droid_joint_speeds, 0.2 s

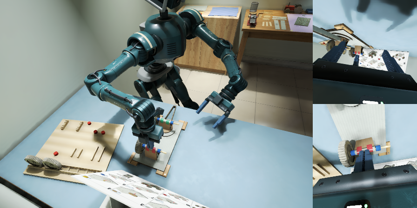R joints 77 83 -72 88 88 -95 74, 407 -529 91, 0 0 -100, 94 35 0, 3. L joints 78 -15 -79 38 117 -62 -66, 497 -250 83, -20 -76 -62, 97 -26 0, 100. Torso joints 324. Base. Camera 744 -764 712, -54 48 -69, 71 69 -9

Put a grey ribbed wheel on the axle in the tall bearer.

[-0.04, 0.01, -0.02, 0.00, 0.00, 0.06, 0.00, 0.94, 0.00, 0.00, 0.00, 0.00, 0.00, 0.00, 0.00, 0.09, 0.000, 0.000, 0.000, 0.00]
